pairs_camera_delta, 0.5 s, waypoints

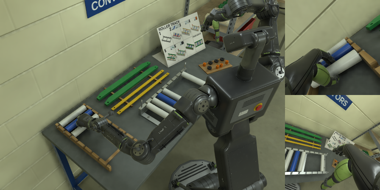R 332 -295 1213, 0 72 70, -43 -63 65, 96, tips 15 -12 123, 21 106 124, 4 106 125, -13 107 122, -28 104 102. L -331 174 1431, -28 51 81, 72 67 -17, 35, tips 15 -21 124, 24 -71 126, 6 -71 126, -10 -40 66, -21 -39 59. Base. Camera 1156, 0 -72 -70

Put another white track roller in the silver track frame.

R: position x=+0 y=+0 z=+0 | L: position x=+0 y=+0 z=+0 grip=-18 thumb thumb_x=+2 thumb_y=-21 thumb_z=-5 index index_x=-1 index_y=+11 index_z=-4 middle middle_x=+0 middle_y=+10 middle_z=-4 ring ring_x=+0 ring_y=+0 ring_z=-4 little little_x=+1 little_y=+0 little_z=-4 | base forward=+0 left=+0 turn_left=+0.0
